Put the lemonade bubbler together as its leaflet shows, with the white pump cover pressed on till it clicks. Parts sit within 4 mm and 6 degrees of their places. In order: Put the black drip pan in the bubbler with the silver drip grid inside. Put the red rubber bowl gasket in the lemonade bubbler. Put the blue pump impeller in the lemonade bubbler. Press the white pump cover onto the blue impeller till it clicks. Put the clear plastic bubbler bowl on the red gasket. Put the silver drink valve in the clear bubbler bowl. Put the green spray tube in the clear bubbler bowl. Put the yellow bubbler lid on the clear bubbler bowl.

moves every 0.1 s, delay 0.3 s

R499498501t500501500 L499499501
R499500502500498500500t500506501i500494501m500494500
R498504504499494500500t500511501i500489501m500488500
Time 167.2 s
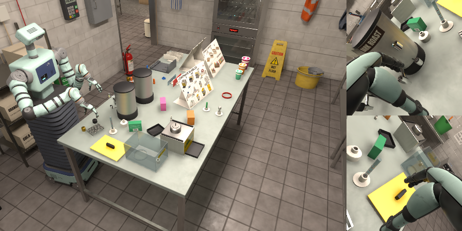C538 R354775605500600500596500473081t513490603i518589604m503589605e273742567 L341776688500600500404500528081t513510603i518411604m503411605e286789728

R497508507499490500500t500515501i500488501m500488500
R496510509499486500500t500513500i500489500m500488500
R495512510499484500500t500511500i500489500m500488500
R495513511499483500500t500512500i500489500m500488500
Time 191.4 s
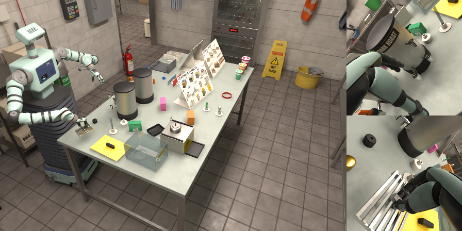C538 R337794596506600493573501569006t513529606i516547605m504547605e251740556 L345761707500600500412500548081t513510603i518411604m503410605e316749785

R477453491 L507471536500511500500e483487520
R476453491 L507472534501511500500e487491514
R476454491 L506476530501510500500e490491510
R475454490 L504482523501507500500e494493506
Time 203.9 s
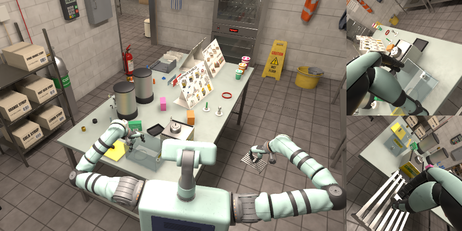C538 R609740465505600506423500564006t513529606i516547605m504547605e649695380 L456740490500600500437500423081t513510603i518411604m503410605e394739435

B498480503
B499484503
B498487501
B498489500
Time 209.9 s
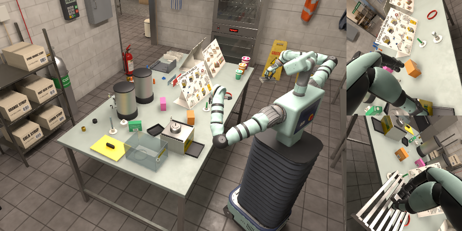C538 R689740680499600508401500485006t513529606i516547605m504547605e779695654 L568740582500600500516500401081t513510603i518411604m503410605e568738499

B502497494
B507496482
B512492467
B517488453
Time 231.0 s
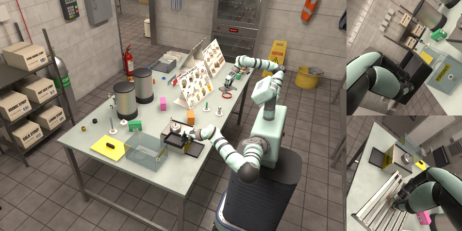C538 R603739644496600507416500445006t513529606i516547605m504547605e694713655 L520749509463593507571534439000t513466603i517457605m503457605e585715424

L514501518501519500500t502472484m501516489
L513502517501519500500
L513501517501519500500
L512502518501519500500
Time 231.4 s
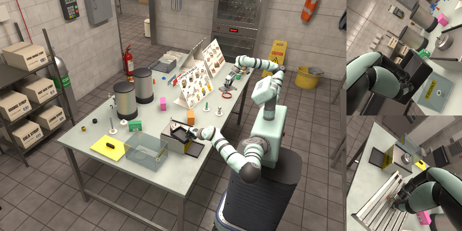C538 R603740644496600507416500445006t513529606i516547605m504547605e694713655 L528750518467592519548534419000t513466603i517457605m503457605e584715424

L510503518501519499500
L509504519501519499500
L508505519501518500500
L506505520501518500500
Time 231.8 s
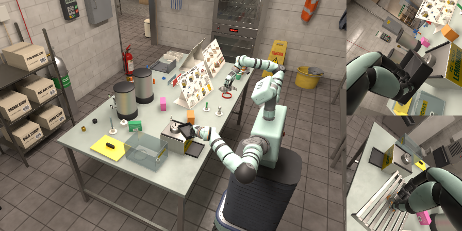C538 R603739644496600507416500445006t513529606i516547605m504547605e694713655 L532751526474592528526535410000t513466603i518457605m504457605e578718426

L505506520501519500500
L503509520501519500500
L502511521500519500500
L501517521500519500500
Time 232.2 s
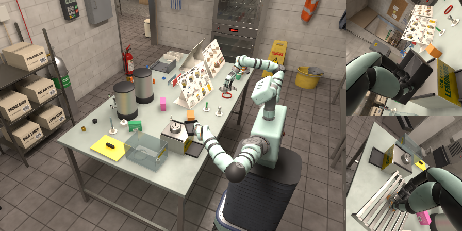C538 R603739644496600507416500445006t513529606i516547605m504547605e694713655 L536754536485592536496536407000t513466603i518457605m504457605e567722431

L500525521501518500500e471521524
L500535519501516500500
L500544517501515500500
L501549513501512500500
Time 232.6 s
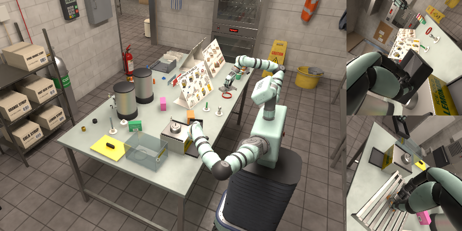C538 R603739644496600507416500445006t513529606i516547605m504547605e694713655 L536761545495592538473536411000t513466603i518457605m504457605e553730441

L501551509500508500500
L501551506500506500500e491529515
L501551504500504501500
L501549502500502501500
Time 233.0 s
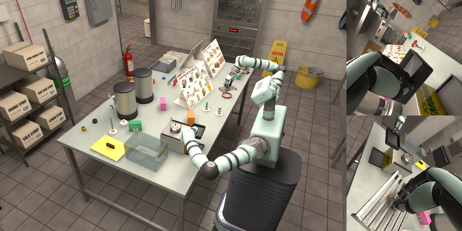C538 R603740644496600507416500445006t513529606i516547605m504547605e694713655 L536782552504592540455537419000t513466603i518457605m504457605e545745450

L501545501500501500500
L501535500
L501523499
L501511499500500501500
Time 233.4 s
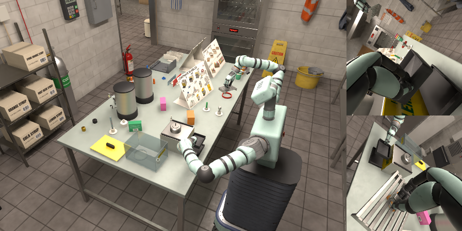C538 R603739644496600507416500445006t513529606i516547605m504547605e694713655 L536808554507592539450537422000t513466603i518457605m504457605e544759454

Lt503472485
hold
hold
L499499500
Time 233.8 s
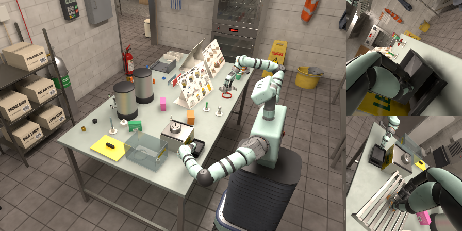C538 R603739644496600507416500445006t513529606i516547605m504547605e694713655 L536815554506592539450537422000t513466603i518457605m504457605e545763455

L498500501
L498501502500500499500
L497501502
L497501502500499500500
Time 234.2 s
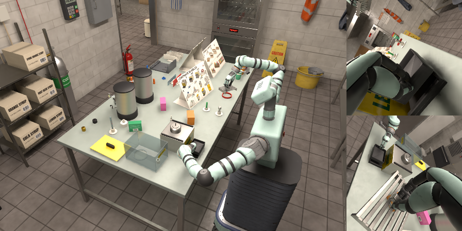C538 R603739644496600507416500445006t513529606i516547605m504547605e694713655 L536815555506592539450537422000t513466603i517457605m504457605e545763456

L498502502
L499502501
L499503500
L500503499e502509502
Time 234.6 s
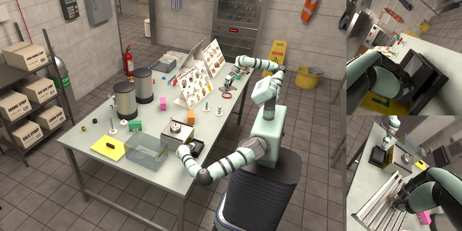C538 R603739644496600507416500445006t513529606i516547605m504547605e694713655 L534817556507592539450537421000t513466603i517457605m504457605e544765457

L501503499e502509501
L501504499e501506502
L501504499e500504503
L500502500
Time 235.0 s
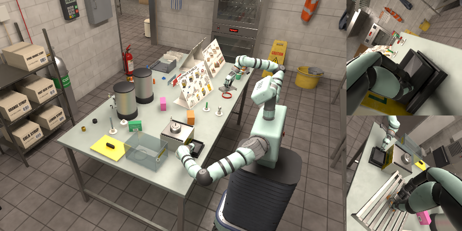C538 R603739644496600507416500445006t513529606i516547605m504547605e694713655 L534818556507592539450537421000t513466603i517457605m504457605e545767458

hold
hold
L501498499
Lt504471484m501516488
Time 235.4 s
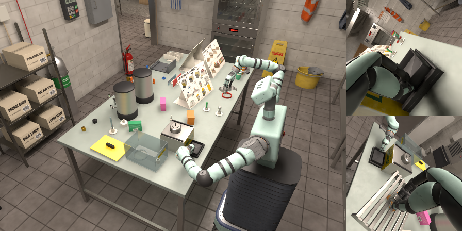C538 R603739644496600507416500445006t513529606i516547605m504547605e694713655 L534821556507592539450537421000t513466603i517457605m504457605e545768458

hold
hold
L501499498
hold
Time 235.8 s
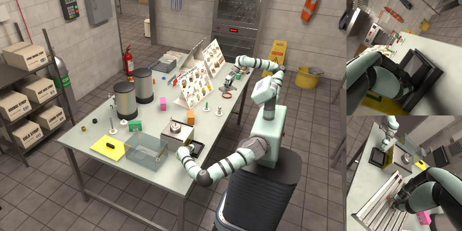C538 R603739644496600507416500445006t513529606i516547605m504547605e694713655 L534820556506592539450537421000t513467603i517457605m503458605e545768458

hold
Lt503477489i498518490m501512492
Lt501492497i499506497m501504497
Lt500501500i500499500m500499500
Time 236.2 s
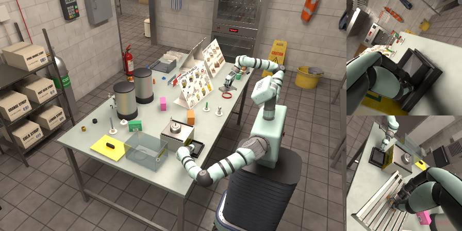C538 R603740644496600507416500445006t513529606i516547605m504547605e694713655 L534821556506592539450537421000t513467603i517457605m503458604e545768458

Lt500501500i500499500
Lt500502500i500499500m499499500
Lt500502500i500499499m499499499
Lt500506500i500494499m500493499
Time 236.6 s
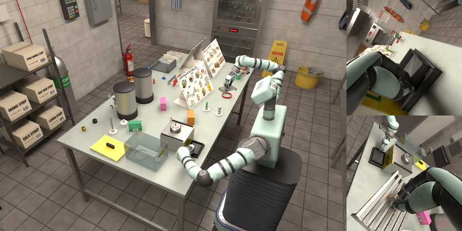C538 R603739644496600507416500445006t513529606i516547605m504547605e694713655 L534821556506592539450537421000t513468603i518455605m503455605e545768458

Lt500510501i500490500m500489500
Lt500511501m501491500
Lt500511502i500495501m500496501
Lt500502500
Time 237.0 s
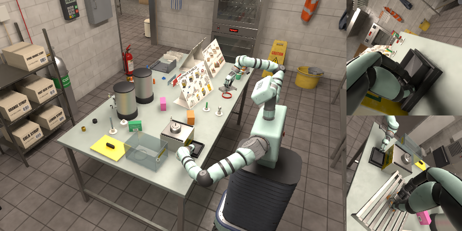C538 R603739644496600507416500445006t513529606i516547605m504547605e694713655 L534820556506592539451537421009t513471603i518450605m503450604e545768458

Lt500497500
hold
hold
R495503490500498500500 L501487499
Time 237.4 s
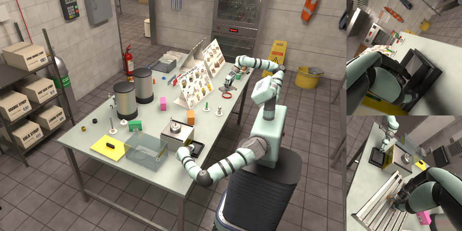C538 R603740644496600507416500445006t513529606i516547605m504547605e694713655 L534821556506592539451537421021t513479604i518445605m503445605e545768458

R487508480500496500500 L501474498500499499500
R479512472501494500500 L500464494499496499500
R473514465501493500500 L500457488497493500500
R470514459501492500500 L501456482496489501500e505457478
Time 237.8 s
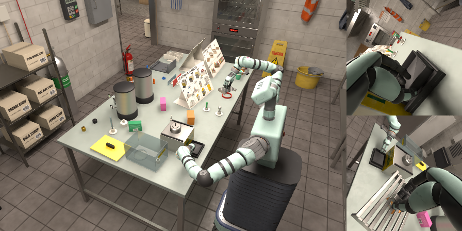C538 R600742640496600507418501443006t513529606i516547605m504547605e688720661 L534815556507592539451537421018t513476604i518445606m503446605e545765457

R471515457501492501500 L502459477495486500500
R471515457501492501500 L502463474495485499500
R471516459500491500500 L502467475495484499500
R471517460500491500500 L501469476494484499500
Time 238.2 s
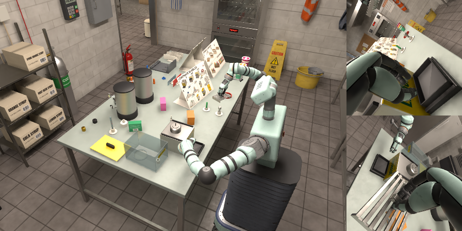C538 R587749624495600508425502434006t513529606i516547605m504547605e663735669 L534797548500594533465531412018t513476604i518445606m503446605e547747447

R471517460500492501500 L501470476494485499500
R471516460500492501500 L501470476494485498500
R471516460500492501500 L501470476494484498500
R471518461501492501500 L501469476495484498500
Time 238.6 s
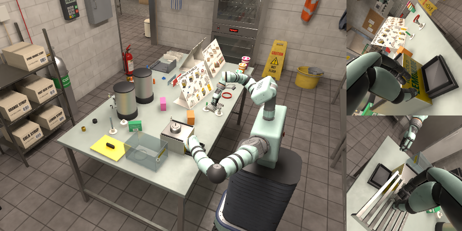C538 R573757606495599509434503425006t513529606i516547605m504547605e638742665 L533783537493597524489523403018t513476604i518445606m503446605e557732437

R471519462501492501500 L501469476495484497500
R473522463500492501500 L501470477495484496500
R474527466500492501500e470526470 L501470477495484496500
R477533470500493501500 L501470477495484496500
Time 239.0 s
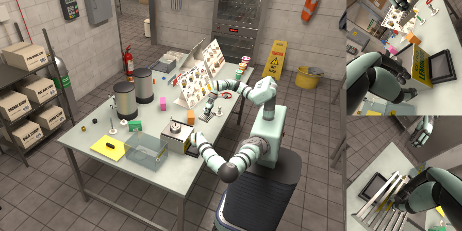C538 R559765588494599510445505417006t513529606i516547605m504547605e618747655 L533770526492599514514515402018t513476604i518445606m503446605e568722430

R480538474500495501500 L501470477495484496500
R484544479500496501500 L501470478495485496500
R488547484500496501500 L501473480496486496500
R492547490 L501479485497489497500
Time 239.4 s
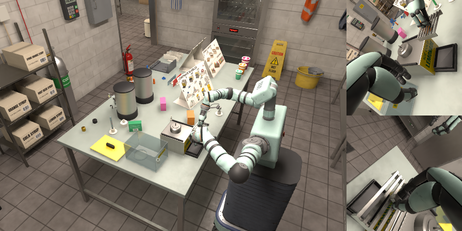C538 R547780573493599509454505412006t513529606i516547605m504547605e606758642 L533757515495600505539507408018t513476604i518445606m503446605e577718426

R496545495500499501500 L501485490498493498500
R499537499 L501492495499496499500
R500525502
R501512502499500501500 L502498501
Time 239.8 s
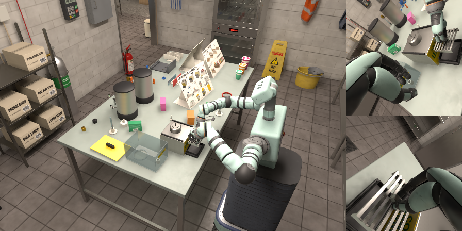C538 R543801567492599510457505410006t513529606i516547605m504547605e605771635 L533748507499600500554501416018t513476604i518445606m503446605e581716425

hold
hold
hold
hold
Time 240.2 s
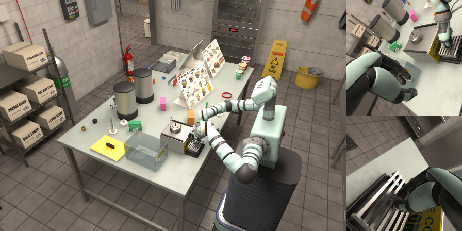C538 R543808567491599509458504410006t513529606i516547605m504547605e607776634 L533748507500600500555500417018t513476604i518445606m503446605e581716425

R501499501
R501499502 L502499502
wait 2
R501498501
hold
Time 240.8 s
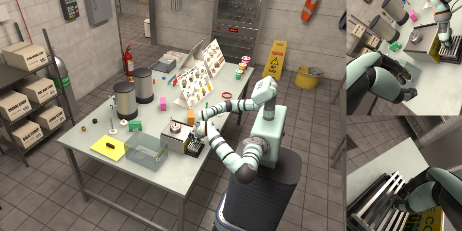C538 R542808568491599509458504410006t513529606i516547605m504547605e607776634 L533748507500600500555500417018t513476604i518445606m503446605e581716425

hold
R501500501501500500500
R500502501
R500502501
R500503501
R500503501
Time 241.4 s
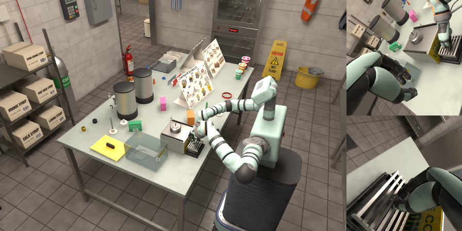C538 R542809568492599510458505410006t513529606i516547605m504547605e607776634 L533748507500600500555500417018t513476604i518445606m503446605e581716425

R500503501501499500500
R501503500
R502502500500500501500
R502502500
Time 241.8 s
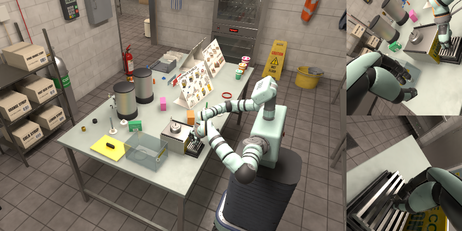C538 R542811569492599510458505410006t513529606i516547605m504547605e607777633 L533748507500600500555500417018t513476604i518445606m503446605e581716425

R501503500
R501503501
R501503501
R501503500
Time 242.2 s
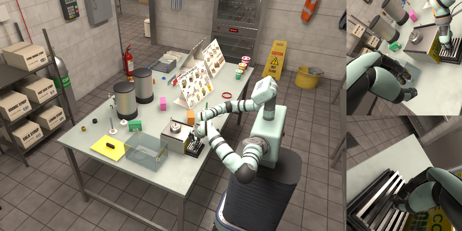C538 R542813568491599510458506409006t513529606i516547605m504547605e608778633 L533748507500600500555500417018t513476604i518445606m503446605e581716425

R502503500
R502503501
R501503501
R501501500
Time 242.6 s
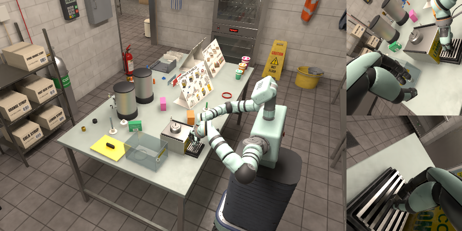C538 R541816568491599510458505409006t513529606i516547605m504547605e608779633 L533748507500600500555500417018t513476604i518445606m503446605e581716425

hold
hold
hold
hold
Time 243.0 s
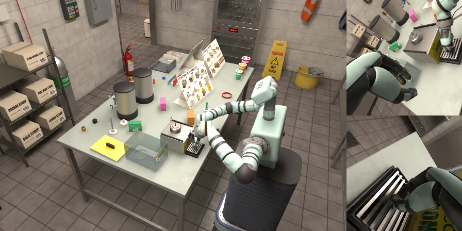C538 R541817569491599510458505409006t513529606i516547605m504547605e609780632 L533748507500600500555500417018t513476604i518445606m503446605e581716425

Rt499505499i501497499m500494498
Rt500501500i500499500m500499500
Rt500499500i500501500m500501500
Ri499502500m500502500
Rt500499499i500502499m500503499
Rt500499500i500503500m500503500
Rt500493498i500508500m500508500
Ri501509500m500508500
Rt500496499i501506501
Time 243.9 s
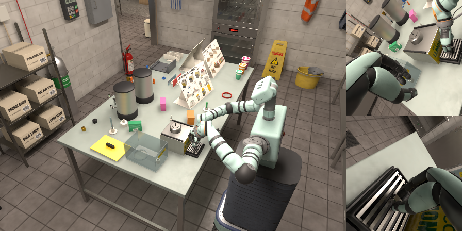C538 R541817569491599510458505409012t513525606i516550605m504550605e609780632 L533748507500600500555500417018t513476604i518445606m503446605e581716425

Rm499503500
Rt500501500i501500500
hold
hold
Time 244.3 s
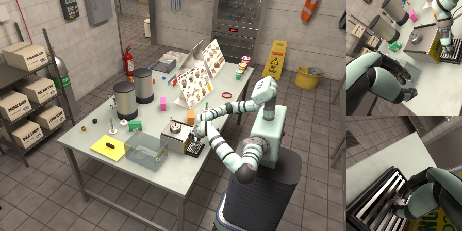C538 R541817568491599510458505409025t513520605i517558606m503558605e609780632 L533748507500600500555500417018t513476604i518445606m503446605e581716425

hold
R502487500e497497500
R502474501e495490503
R505463507500502500500
R511457514500505499500
R519463525499509499500
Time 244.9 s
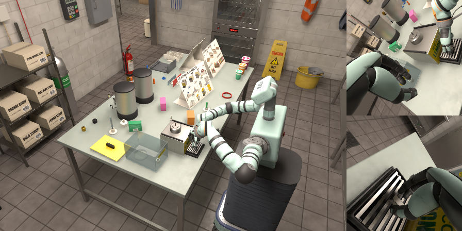C538 R542813568491599510458505409024t513521605i518557605m503558605e608778633 L533748507500600500555500417018t513476604i518445606m503446605e581717425

R525472535499513500500
R528481541499515499500
R530488543499516499500
R531494544499517499500e541496531
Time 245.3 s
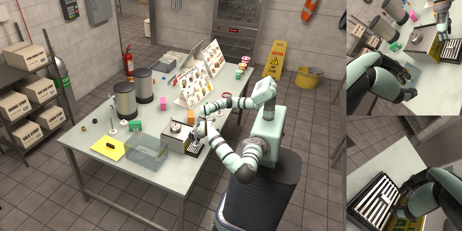C538 R547797577492599510449505414024t513521605i518557605m503558605e613769645 L533748507500600500555500417018t513476604i518445606m503446605e581717425

R531497544499517499500
R530499544499516499500
R530499544499517499500
R531499544499517499500
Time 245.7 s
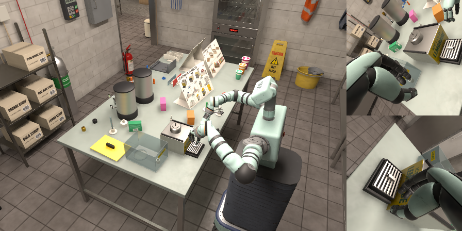C538 R561793595495599510429504430024t513521605i518557605m503558605e631766659 L533748507500600500555500417018t513476604i518445606m503446605e581717425

R531500544499517499500
R531500545499517499500e554484510
R531500545499516499500
R529500545499516499500
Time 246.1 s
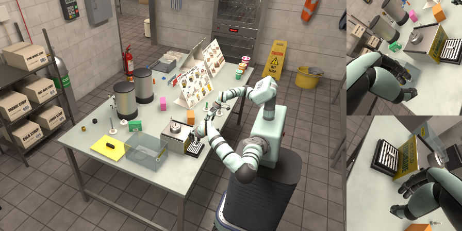C538 R574793614498600509414502450024t513521605i518557605m503558605e655760668 L533748507500600500555500417018t513476604i518445606m503446605e581717425

R528501545499517500500
R527502546500517500500
R526502546500517500500
R524502547499517500500
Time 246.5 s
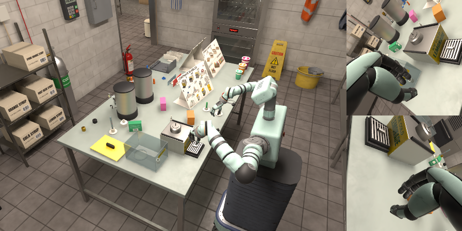C538 R587793634500600507404502473024t513521605i518557605m503558605e679748668 L533748507500600500555500417018t513476604i518445606m503446605e581717425

R523503547499517500500
R522503547500517500500
R521503547500516500500
R519504548500516501500
